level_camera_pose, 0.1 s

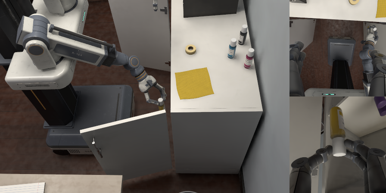R -75 1334 851, 50 73 -47, 70 -2 72, 18, tips 0 -16 144, 12 20 146, -12 18 146. L -54 920 1144, 0 100 0, -5 0 -100, 126, tips 0 75 145, 12 -74 147, -12 -74 147. Camera 2014, -9 83 55, 99 11 0
R481833463550573453570498572018t500500500i500500500m500500500 L486730536500600500495500400126t500500500i500500500m500500500

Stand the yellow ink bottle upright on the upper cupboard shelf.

R484845465558574465553498585003t500529484i500475489m500474488 L487730536
